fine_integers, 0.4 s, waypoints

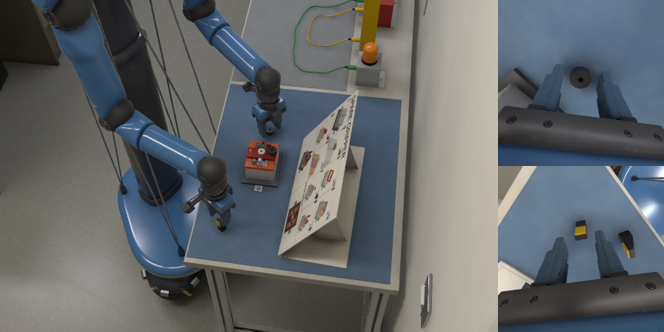R 437 -179 75, 0 0 -100, -100 6 0, 38. L 323 175 28, 0 0 -100, 24 97 0, 46. Base. Camera 1196 -787 1682, -41 40 -82, 75 65 -6
43736,-17878,7507,21457,-22896,-22,3847,32255,17521,2791,-3860,-31171,63,4634,0,0,0

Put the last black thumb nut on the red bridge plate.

43746,-17879,7501,21456,-22896,-25,3847,32211,17554,2570,-3862,-31169,64,635,0,0,1
